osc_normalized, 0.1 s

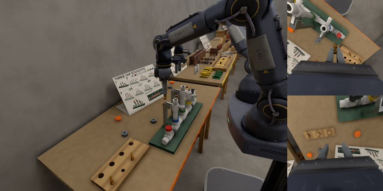R 522 -361 242, -1 0 -100, 23 97 0, 44. L 481 142 307, 0 0 -100, -32 95 0, 9. Base. Camera 281 785 628, 39 -80 -45, -91 -40 -9

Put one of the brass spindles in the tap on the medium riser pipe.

[0.000, 0.000, 0.000, 0.000, 0.000, 0.000, 0.19, -0.063, -0.121, -0.013, 0.000, 0.000, 0.000, 0.99, 0.000, 0.000, 0.000]
